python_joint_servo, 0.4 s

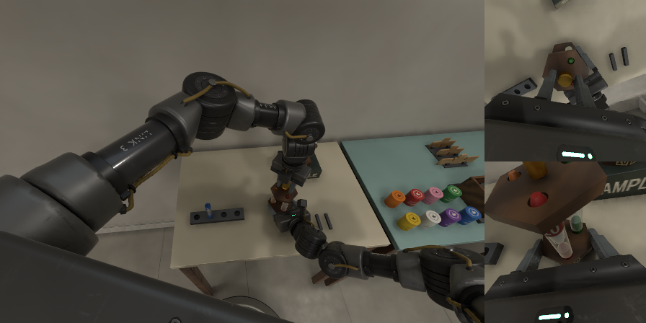R joints 44 21 -111 85 33 -37 -118, 528 -30 18, 74 45 -50, 52 -86 0, 83. L joints 84 -9 -109 63 -71 3 -38, 535 -26 140, 0 0 -100, -36 -93 0, 34. Torso joints 916. Base. Head 15 51. Camera 124 19 756, 61 16 -78, 25 -97 0
right.servo_j([0.764, 0.373, -1.940, 1.487, 0.582, -0.641, -2.066])
right.gripper.move(0.083)
left.servo_j([1.461, -0.153, -1.910, 1.101, -1.233, 0.048, -0.658])
left.gripper.move(0.034)
torso.move(0.916)
base.move(0.000, 0.000, 0.000)
head.move(0.256, 0.894)

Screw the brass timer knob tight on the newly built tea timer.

right.servo_j([0.763, 0.373, -1.941, 1.486, 0.584, -0.639, -2.066])
right.gripper.move(0.077)
left.servo_j([1.445, -0.149, -1.877, 1.091, -1.258, 0.021, 0.270])
